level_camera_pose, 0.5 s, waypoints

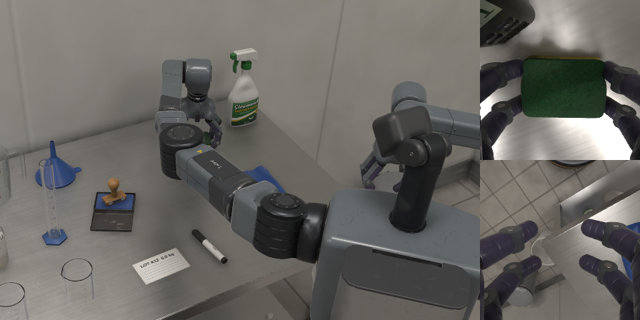R 445 1122 1362, 0 100 -1, -100 0 -3, 45, tips 22 -32 176, 22 32 176, -22 32 175, -22 -32 176. L -49 1306 1787, -2 99 14, 100 0 10, 77, tips 22 51 176, 22 -45 176, -22 -45 176, -22 56 176. Camera 1332, 4 61 79, 100 -7 0
R611780591500600499400500497045t500500500i500500500m500500500r500500500 L488827697498599514600500510077t500500500i500500500m500500500r500500500

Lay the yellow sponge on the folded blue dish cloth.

Rt500501500m500501500r500499500 L488827697498599514600500510063t500495499i500511498m500511498r500491500
